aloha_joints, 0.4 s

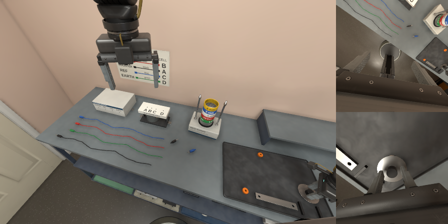R joints 84 89 -135 86 -39 3 46, 237 -686 39, 0 0 -100, 68 -73 -1, 44. L joints 157 -1 -138 102 -27 57 -163, 454 59 529, 0 0 -100, 0 -100 0, 110. Torso joints 923. Base. Camera 131 -8 741, 69 -6 -72, -9 -100 0
[2.741, -0.018, -2.413, 1.783, -0.470, 0.991, -2.851, 1.00, 1.471, 1.560, -2.364, 1.507, -0.683, 0.051, 0.794, 0.40, 0.923, 0.000, 0.000, 0.000]

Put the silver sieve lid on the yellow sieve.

[2.740, -0.018, -2.414, 1.782, -0.470, 0.992, -2.851, 1.00, 1.445, 1.542, -2.381, 1.498, -0.635, 0.057, 0.808, 0.18, 0.923, 0.000, 0.000, 0.000]
